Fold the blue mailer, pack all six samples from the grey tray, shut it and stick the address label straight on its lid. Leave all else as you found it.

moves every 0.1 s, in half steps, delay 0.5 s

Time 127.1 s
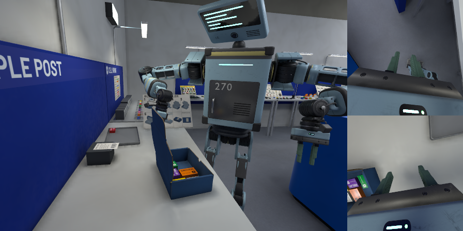C514 R473584484477597492470500595068e453504550 L632581399489597476409500541030e709502424

R394510586
R394512586
R396514588501502501500
R394510586
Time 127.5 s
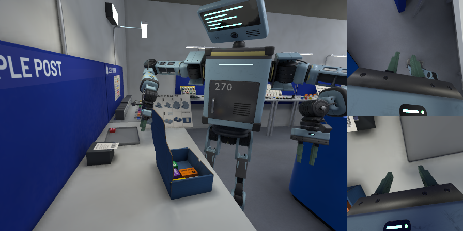C514 R447587506477597493471500596068e460488572 L633581399489597476409500541030e709502424

R394510586
R396512588
R397512586
R401510582501502501500
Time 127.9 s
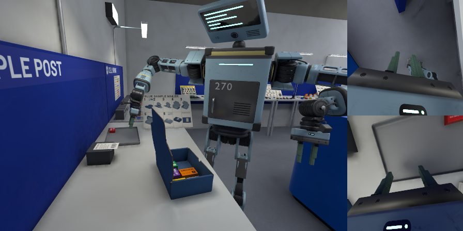C514 R424590525477597493471500596068e464484578 L633582399489597476409500541030e709502424

R407510577
R437508553
R474502519
R497500503
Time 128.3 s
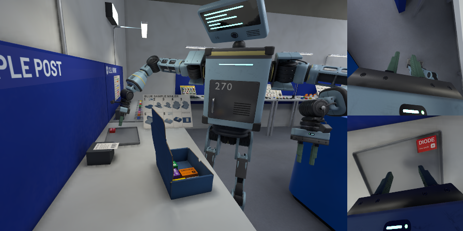C514 R402593544478597493472500596068e463486576 L633581399489597476409500541030e709502424

hold
R503502500500500500503
R501516499
R499536499501500501496
